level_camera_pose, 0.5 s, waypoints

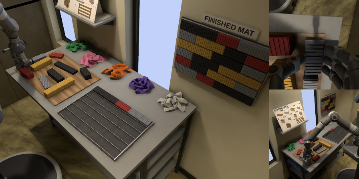R -786 898 1298, -6 100 6, -72 -9 69, 43, tips 0 -35 176, 30 32 178, 0 32 178, -30 31 178. Base. Camera 955, 0 66 75, 100 -1 0
R303724574494600506428491569043t500500500i500500500m500500500r500500500 B500500500

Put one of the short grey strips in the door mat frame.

R304721574494600506428491569024t500525492i500486497m500486497r500485497
